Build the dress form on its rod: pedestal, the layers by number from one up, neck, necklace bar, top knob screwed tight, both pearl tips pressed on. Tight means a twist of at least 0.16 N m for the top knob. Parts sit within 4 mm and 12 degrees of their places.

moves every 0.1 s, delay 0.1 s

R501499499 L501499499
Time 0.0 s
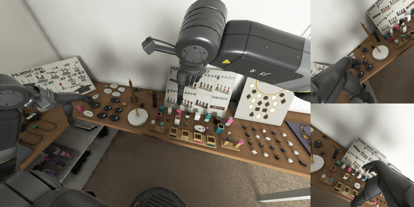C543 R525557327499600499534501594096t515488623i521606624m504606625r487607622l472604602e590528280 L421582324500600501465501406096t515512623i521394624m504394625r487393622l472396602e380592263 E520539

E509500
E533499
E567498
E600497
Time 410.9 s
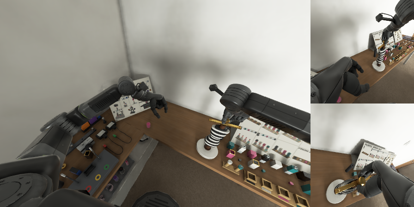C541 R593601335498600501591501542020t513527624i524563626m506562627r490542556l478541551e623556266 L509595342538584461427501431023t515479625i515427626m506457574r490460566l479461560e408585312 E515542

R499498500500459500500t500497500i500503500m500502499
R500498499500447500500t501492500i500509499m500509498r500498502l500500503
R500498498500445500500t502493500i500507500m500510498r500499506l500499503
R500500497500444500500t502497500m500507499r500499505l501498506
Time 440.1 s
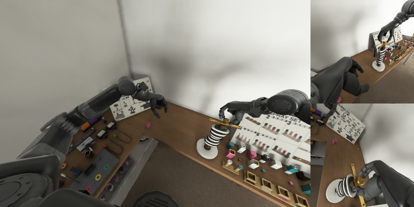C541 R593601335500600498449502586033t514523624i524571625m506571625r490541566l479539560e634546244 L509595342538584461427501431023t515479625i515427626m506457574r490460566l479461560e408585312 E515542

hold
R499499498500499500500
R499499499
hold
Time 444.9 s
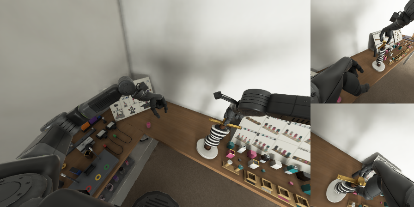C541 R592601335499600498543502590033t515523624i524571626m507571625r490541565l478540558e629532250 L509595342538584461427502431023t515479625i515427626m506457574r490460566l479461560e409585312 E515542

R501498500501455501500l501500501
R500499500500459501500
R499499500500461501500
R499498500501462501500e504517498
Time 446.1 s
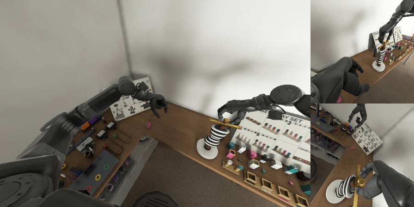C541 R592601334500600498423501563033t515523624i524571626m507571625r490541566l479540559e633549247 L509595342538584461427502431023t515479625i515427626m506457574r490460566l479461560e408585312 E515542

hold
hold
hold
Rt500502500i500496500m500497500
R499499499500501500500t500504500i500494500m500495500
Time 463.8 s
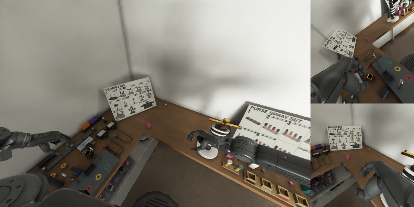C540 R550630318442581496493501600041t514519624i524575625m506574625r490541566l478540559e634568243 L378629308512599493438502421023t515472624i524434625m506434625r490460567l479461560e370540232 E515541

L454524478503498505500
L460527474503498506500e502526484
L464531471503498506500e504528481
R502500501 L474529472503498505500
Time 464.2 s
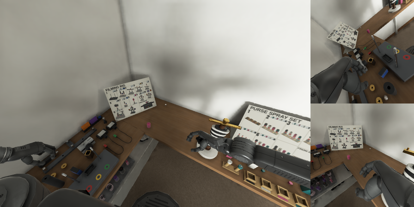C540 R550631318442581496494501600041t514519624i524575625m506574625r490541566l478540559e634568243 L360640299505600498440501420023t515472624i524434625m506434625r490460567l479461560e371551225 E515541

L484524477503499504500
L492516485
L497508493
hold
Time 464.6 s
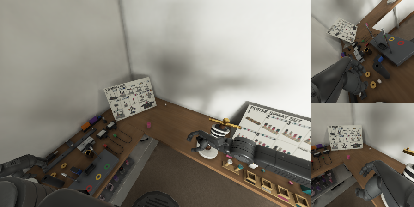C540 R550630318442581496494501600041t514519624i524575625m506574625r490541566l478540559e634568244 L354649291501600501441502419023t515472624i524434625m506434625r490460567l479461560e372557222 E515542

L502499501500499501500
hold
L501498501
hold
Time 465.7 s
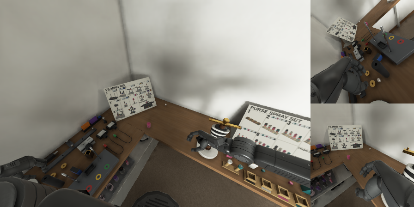C540 R550631318442581496494501600041t514519624i524575625m506574625r490541566l478540559e634568244 L354649291501600501442501419023t515472624i524434625m506434625r490460567l479461560e372557222 E515542

L501498501
hold
hold
L503513500500498500500e502512498
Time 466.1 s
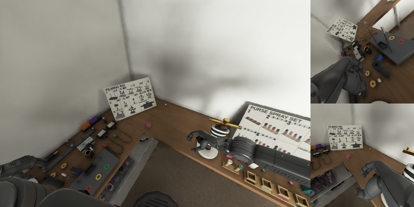C540 R550631318442581496494501600041t514519624i524575625m506574625r490541566l478540559e634568244 L354649291501600501442501419023t515472624i524434625m506434625r490460567l479461560e372557222 E515542

L506527500500496500500e503524498
L508536500500495500500e504530499
L508536500499496500500e507531497
L508533499499497500500
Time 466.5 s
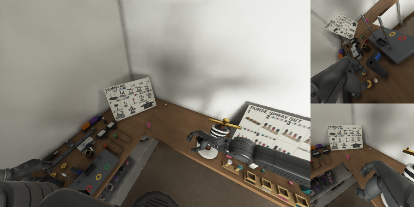C540 R550631318442581496494501600041t514519624i524575625m506574625r490541566l478540559e634568244 L356662291501600501446501416023t515472624i524434625m506434625r490460567l479461560e374568221 E515542

L506529499
L504525499
L503523499
L502520499e507521501
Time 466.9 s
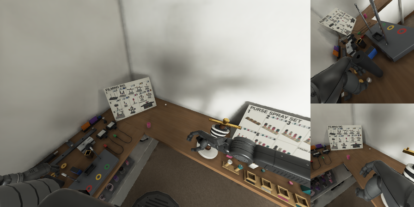C540 R550631318442581496494501600041t514519624i524575625m506574625r490541566l478540559e634568244 L357673290501600501447501415023t515472624i524434625m506434625r490460567l479461560e376577223 E515542

L501517499e509522499
L501509500e507515498
L501503501e503506499
Le501500499
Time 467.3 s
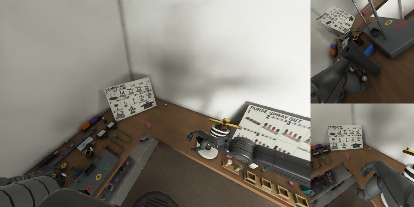C540 R550631318442581496494501600041t514519624i524575625m506574625r490541566l478540559e634568244 L357678290501600501447501415023t515472624i524434625m506434625r490460567l479461560e378583223 E515541

hold
hold
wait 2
Lt500495500i500505500m500504500
hold
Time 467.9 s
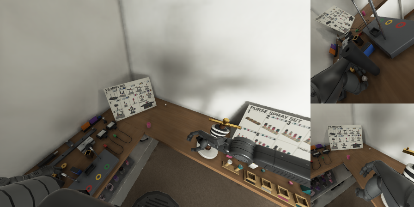C540 R550631318442581496494501600041t514519624i524575625m506574625r490541566l478540559e634568244 L357678290501600500447501415020t515471625i524436625m506436625r490460567l479461560e378583223 E515542

Lt500494500i500505500m500505500
Lt500494500i500505500m500505500
Lt500494500i500505500m500505500
Lt500494499i500505500m500505500
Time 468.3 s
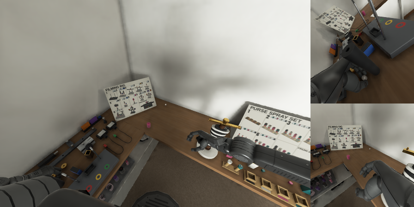C540 R550631319442581496494501600041t514519624i524575625m506574625r490541566l478540559e634568244 L357678290501600500447501415012t515468625i524442626m506441625r490460567l479461560e378583223 E515542

L501500501t500497499i500502500m500505500
Lt500491498i499503499m500502499r500500499l500500499
L501494501t501485495i499505497m500504497r500500497l500500497
L500484501t502480493i498507497m499506496l501500497
L499471502t502482494r500500497
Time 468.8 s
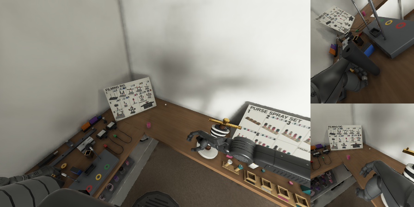C540 R550631318442581496494501600041t514519624i524575625m506574625r490541566l478540559e634568244 L357675290501600500447501415008t515465624i524442625m506442625r490460564l479461558e378581222 E515542

L498462503t502484495i498508497m500508496r500500497l501499497
L497457505i499509497m500508496r500500497
L496453506t501485495r500500497l500500498e494467494
L497450508r500500497l500500498
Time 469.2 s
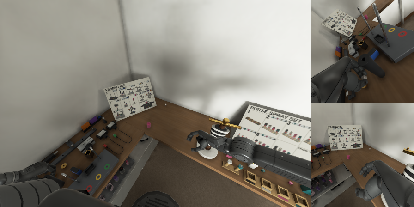C540 R550631318442581496494501600041t514519624i524575625m506574625r490541566l478540559e634568244 L356659292501600501447501415007t515465625i524443625m506442625r490460561l479460555e375570219 E515542

L498447509
L507447513500501500500r500499497l500499498
L522453519500502500500
L537460523500503500500
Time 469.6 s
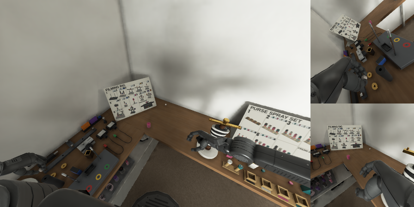C540 R550631319442581496494501600041t514519624i524575625m506574625r490541566l478540559e634568244 L357641295500600501447501415007t515465625i524443625m506442625r490460558l479460553e374557217 E515542

L546466524500503500500r500499499l500499499
L551471523500503500500
L554475523500503500500
L555477522500503499500r499498499
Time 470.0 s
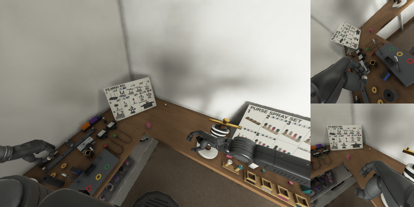C540 R550631318442581496494501600041t514519624i524575625m506574625r490541566l478540559e634568244 L377627305500600501443500418007t515465625i524443625m506442625r490459557l478458551e373547219 E515542

L555478521500503499500
L556480520501503499500
L556483519500503500500
L558485518500503500500
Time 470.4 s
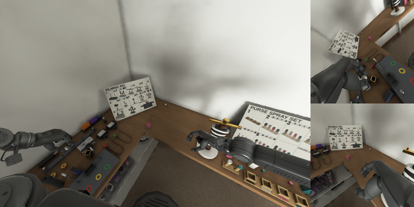C540 R550631318442581496494501600041t514519624i524575625m506574625r490541566l478540559e634568244 L399620313500600501439501420007t515465625i524443625m506442625r490457556l478458551e372539227 E515542

L558485518500503500500
L557486517501503499500
L557487517500503499500
L557489517500502500500
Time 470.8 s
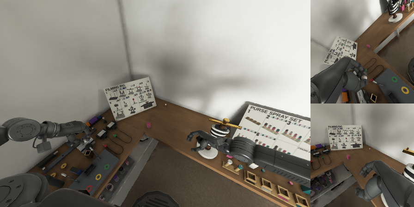C540 R550631318442581496494501600041t514519624i524575625m506574625r490541566l478540559e634568244 L421614320501600501436501423007t515465625i524443625m506442625r490457556l478458551e369536241 E515542

L559489517500502500500
L560489516501502499500
L559490515500503499500
L559491515500503500500
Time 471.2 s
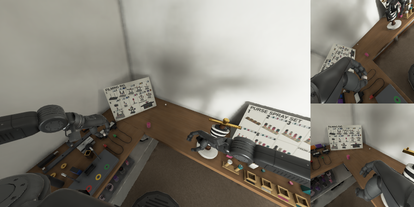C540 R550631318442581496494501600041t514519624i524575625m506574625r490541566l478540559e634568244 L442611325501600501434501425007t515465625i524443625m506442625r490457556l478458551e368546262 E515542

L560491516500503500500
L560491515
L560492515501502500500e533529567
L560492514501503500500
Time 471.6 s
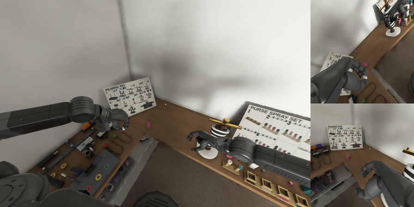C540 R550631318442581496494501600041t514519624i524575625m506574625r490541566l478540559e634568243 L465608331501600500431501428007t515465625i524443625m506442625r490457556l478458551e378560289 E515542

L560492514500503500500
L560492512500503500500
L561492511500503500500
L560492510501503500500
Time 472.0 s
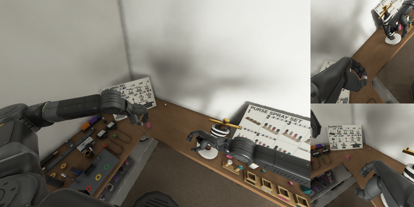C541 R550631318442581496494501600041t514519624i524575625m506574625r490541566l478540559e633568243 L489605336501600500428501431007t515465625i525443625m506442625r490457556l478458551e398567311 E515542

L559493510501503499500e557505536
L559493510501503499500e557501531
L559493509t502484495i497509497
L560494507500502500500
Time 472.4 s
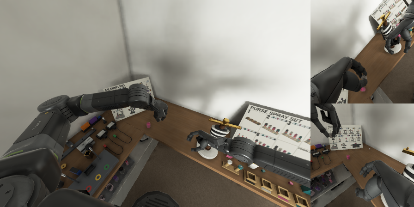C541 R550631318442581496494501600041t514519624i524575625m506574625r490541566l478540559e633568243 L513603341501600501425501434007t515465625i524443625m506442625r490457556l478458551e421568324 E515541

L561494507500503500500
L560496507501503500500
L558497508501503499500
L558497508e556494503
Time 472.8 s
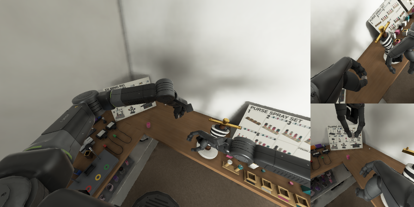C541 R550631318442581496494501600041t514519624i524575625m506574625r490541566l478540559e633568243 L540601344500600500423500437007t515465625i523443625m506442625r490457556l478458551e444568329 E515542

L558496507501502499500e557493499
L559496505501503499500e558492495
L560496504501503499500e560491491
L554496503501502499500e553487489
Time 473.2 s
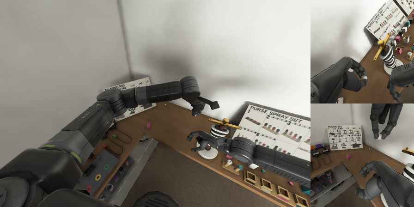C541 R550631318442581496494501600041t514519624i524575625m506574625r490541566l478540559e633568243 L564600347500600500421500439007t515465625i523443625m506442625r490457556l478458551e468565327 E515541

L542496500501502499500e542486489
L525496499e526488492
L509497500e511493496
L500499501e503497499
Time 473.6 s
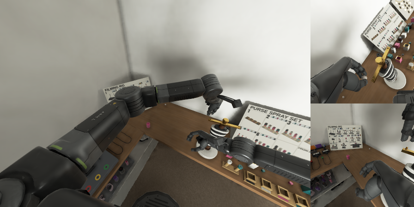C540 R549632318442581496494501600041t514519624i524575625m506574625r490541566l478540559e632568243 L576600347500600501419501441007t515465625i523443625m506442625r490457556l478458551e479560324 E515541

hold
hold
hold
hold
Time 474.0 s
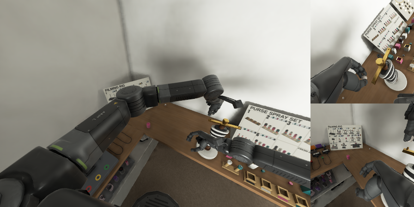C541 R550632318442581496494501600041t514519624i524575625m506574625r490541566l478540559e633568243 L577600347501600501420501441007t515465625i523443625m506442625r490457556l478458551e479560324 E515542

hold
L498499499
L496499498
hold
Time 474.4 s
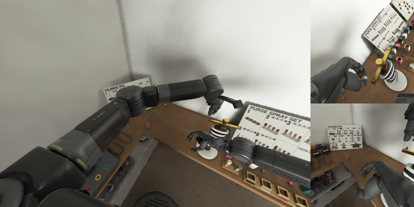C541 R550632318442581496494501600041t514519624i524575625m506574625r490541566l478540559e632568243 L576600347501600501419501441007t515465625i523443625m506442625r490457556l478458551e479560324 E515542

hold
hold
L498499496498500498500
L496499491497500495500
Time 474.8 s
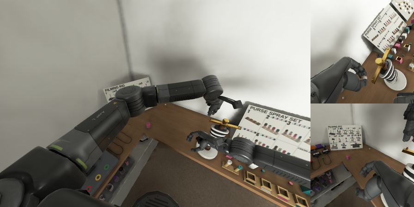C541 R550632318442581496494501600041t514519624i524575625m506574625r490541566l478540559e632568243 L576600346502600500419502441007t515465625i523443625m506442625r490457556l478458551e478561324 E515542

L494500488497500493500t501485495
L493500488497500492500
L494500490498500494500
L496500492498500496500
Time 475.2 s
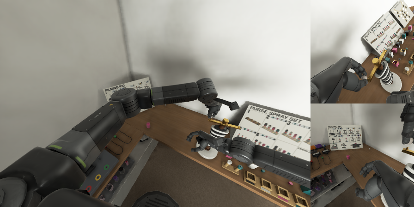C541 R550632318442581496494501600041t514519624i524575625m506574625r490541566l478540559e633568243 L575600342511599497420507441007t515465625i523443625m506442625r490457556l478458551e472565326 E515542

L498501495499500498500
L499502498
L499503499
L499503499
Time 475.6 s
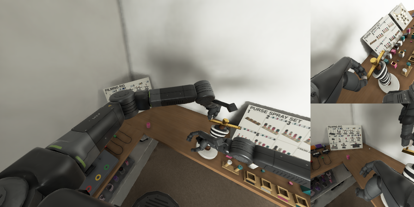C541 R550632318442581496494501600041t514519624i524575625m506574625r490541566l478540559e632568243 L574602341513599496420508440007t515465625i523443625m506442625r490457556l478458551e471566326 E515542

L497503498
L496502498
L497501498
L499500498
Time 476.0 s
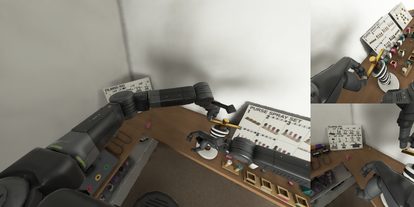C541 R550632318442581496494501600041t514519624i524575625m506574625r490541566l478540559e633568243 L574603341513599496420508440007t515465625i523443625m506442625r490457556l478458551e471567326 E515542

L501500498
L502501498
L501500500
L500500501
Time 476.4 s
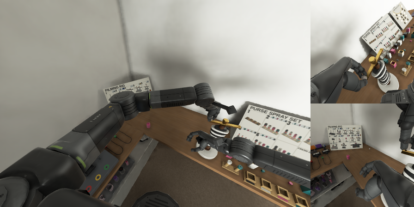C541 R550632318442581496494501600041t514519624i524575625m506574625r490541566l478540559e632568243 L575603341513599496420507440007t515465625i523443625m506442625r490457556l478458551e471567326 E515542

L498500501
L497500501
L496500500
L497500498
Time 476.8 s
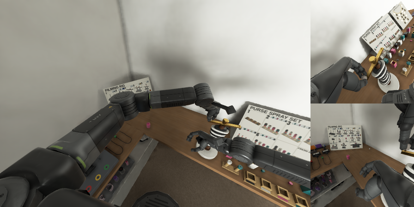C541 R550632318442581496494501600041t514519624i524575625m506574625r490541566l478540559e633568243 L574604341513599496420508441007t515465625i523443625m506442625r490457556l478458551e471568326 E515542

L498500497
L498500497
L499501498
L500501500
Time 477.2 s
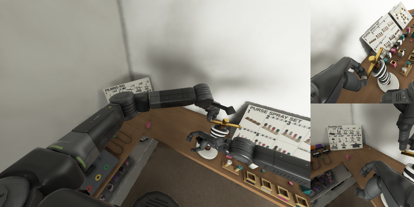C541 R550632318442581496494501600041t514519624i524575625m506574625r490541566l478540559e633568243 L574604340513599496420508440007t515465625i523443625m506443625r490457556l478458551e471568326 E515542

L500502500
hold
hold
hold
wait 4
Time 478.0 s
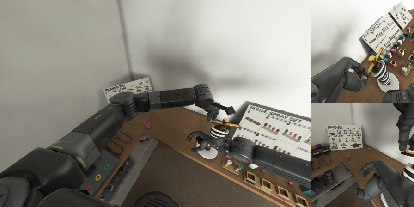C540 R550632318442581496494501600041t514519624i524575625m506574625r490541566l478540559e633568243 L575604341513599496420508440007t515465625i523444625m506443624r490457556l478458551e471568326 E515542

Lt500484494m500506497
hold
hold
hold
L499498499
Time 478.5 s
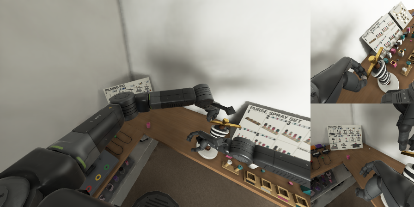C541 R550632318442581496494501600041t514519624i524575625m506574625r490541566l478540559e633568243 L575604341513599496420508440007t514465624i523444625m506443624r490457556l478458551e471568326 E515542

L499496499
L499494499
L499492499
L499493499t502485495m500508497
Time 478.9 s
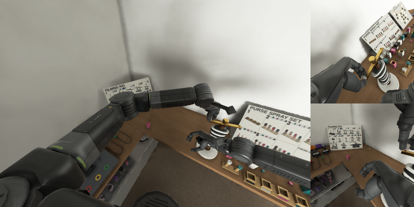C541 R550632318442581496494501600041t514519624i524575625m506574625r490541566l478540559e632568243 L575603341513599496420507440007t513465624i523444625m506442625r490457556l478458551e471567326 E515542

L500494500
L500497501
L501499501
hold
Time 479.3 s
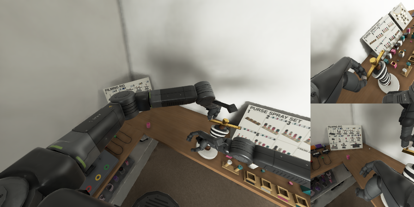C541 R550632318442581496494501600041t514519624i524575625m506574625r490541566l478540559e633568243 L575602341513599496420508441007t513465624i523444625m506442625r490457556l478458551e472567326 E515542

L499501500
L497501500
L496502500t503485495i498509496
L497501499
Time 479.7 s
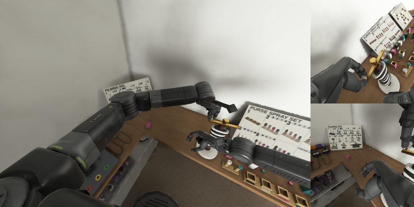C541 R550632318442581496494501600041t514519624i524575625m506574625r490541566l478540559e632568243 L575603341513599496420508441007t513465624i523444625m506442625r490457556l478458551e472567326 E515542

L499500498
L500500498
L501500499
L500500500
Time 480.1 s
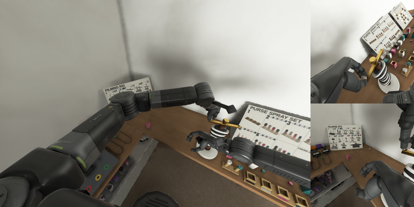C541 R550632318442581496494501600041t514519624i524575625m506574625r490541566l478540559e633568243 L575603341513599496420508441007t514465624i523444625m506442625r490457556l478458551e472568326 E515542

L500500501
L499500501
L498500500
hold
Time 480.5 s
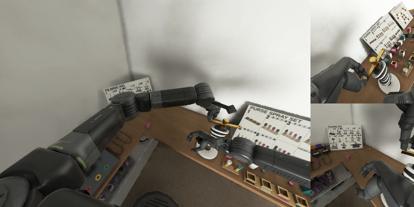C541 R550632318442581496494501600041t514519624i524575625m506574625r490541566l478540559e633568243 L575604342513599496420508440007t514466624i523444625m506443625r490457556l478458551e472568326 E515542

L498500499
L498500498
L498500498
L498501499
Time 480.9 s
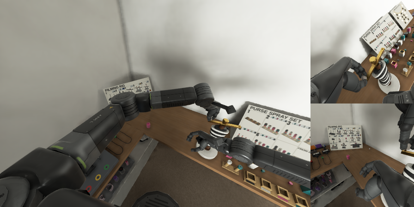C541 R550632318442581496494501600041t514519624i524575625m506574625r490541566l478540559e633568243 L575604341513599496420508441007t514466624i523444625m506443625r490457556l478458551e472568326 E515542

L499501500
hold
hold
hold
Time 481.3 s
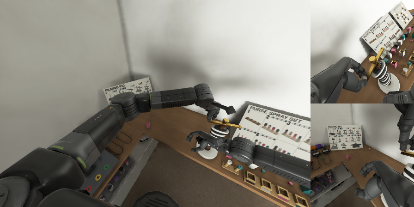C541 R550632318442581496494501600041t514519624i524575625m506574625r490541566l478540559e633568243 L575605342513599496420508441007t514466624i523444625m506443625r490457556l478458551e472568326 E515542

hold
hold
L499501499
L499503499
L499503499
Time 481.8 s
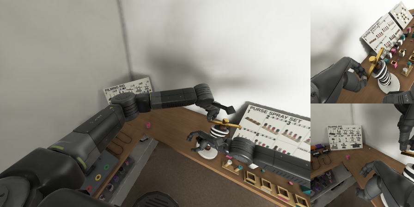C541 R550632318442581496494501600041t514519624i524575625m506574625r490541566l478540559e633568243 L575605342513599496420508441007t514466624i523444625m506443625r490457556l478458551e472569326 E515542

L499503499
L499504499t503484495i499508497
L499504499
hold
